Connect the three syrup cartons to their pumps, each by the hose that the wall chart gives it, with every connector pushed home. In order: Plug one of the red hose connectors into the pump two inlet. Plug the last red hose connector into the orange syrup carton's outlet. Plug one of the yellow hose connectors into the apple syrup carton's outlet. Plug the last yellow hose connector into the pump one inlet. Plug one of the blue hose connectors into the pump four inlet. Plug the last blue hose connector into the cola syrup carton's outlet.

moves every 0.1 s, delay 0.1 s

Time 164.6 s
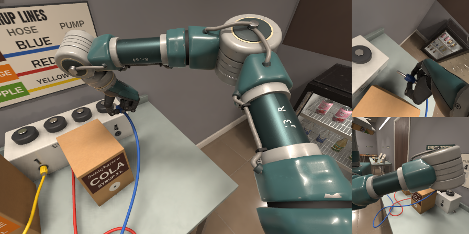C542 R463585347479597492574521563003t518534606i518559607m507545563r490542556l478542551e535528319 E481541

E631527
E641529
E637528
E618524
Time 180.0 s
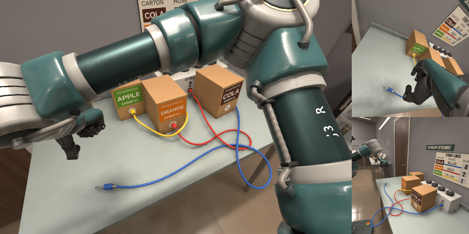C543 R444582305492600499493501600017t517524606i517570607m507544574r490540566l479539560e526519309 E489543

R500550498500499500500
R499551498
R499552497
R499551497
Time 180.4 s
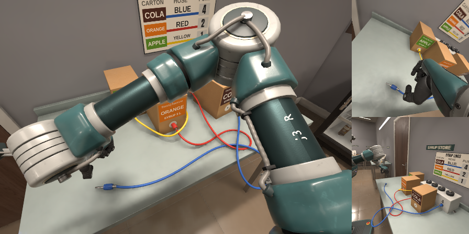C543 R444604304492600499492501600017t517524606i517570607m507544575r490540566l479539560e521529313 E489543

R499550498501499500500
R499547498
R499537498
R500525498
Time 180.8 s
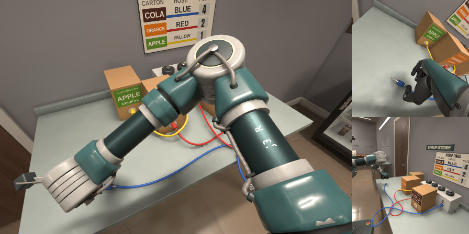C543 R444624304492600499491500600017t517524606i517570607m507544575r490540566l479539560e516541315 E489543

R500512499
hold
hold
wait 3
R500499500
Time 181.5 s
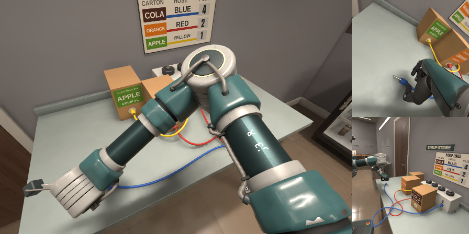C543 R444626304492600499491500600017t517524606i517570607m507544575r490540566l479539560e515543315 E489543

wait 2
R500500499
hold
R500502499
R500510500
R500519502e500520503
R500523503500501501500e503529505
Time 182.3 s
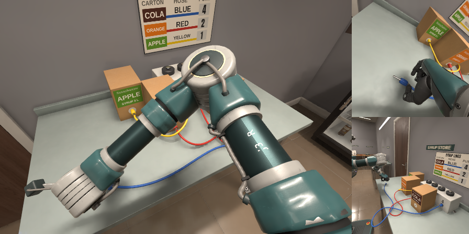C543 R444629304492600499491500600017t517524606i517570607m507544575r490540566l479539560e515546316 E489543

R501523503e503525504
R501520501e501517502
R500517500e498513500
R499510500e499509500
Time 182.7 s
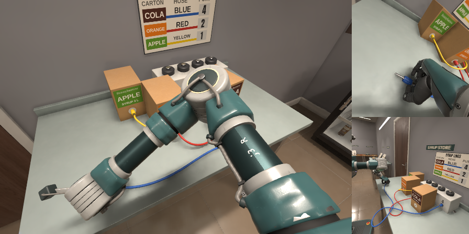C543 R444639305491600499492500600017t517524606i517570607m507544575r490540566l479539560e515555316 E489543

hold
hold
Rt500502500i500498500
Rt500505500i500496500
hold
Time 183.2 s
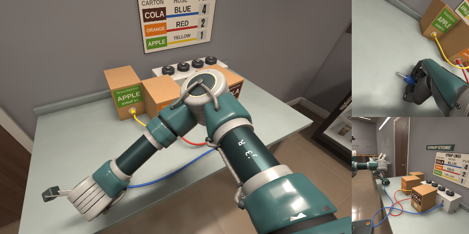C543 R444640306491600499492500600016t517525606i517569607m507544575r490540566l479539560e515555317 E489543

Ri500496501
Ri500496501
Rt500501500i500496500
Rt501502500i501495500
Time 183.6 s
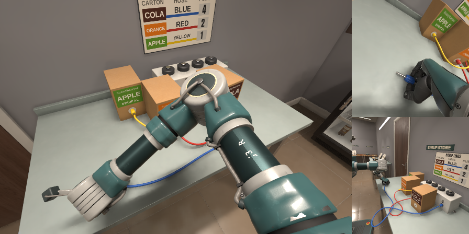C543 R444640306491600499492500600009t517529606i518564608m507544574r490540566l479539560e515555317 E489543

Rt501503500i501495500
Rt500503500i500495500
Rt500503499i500497499m500500499
Rt501511495i502489494m500500497r500500498l500500498
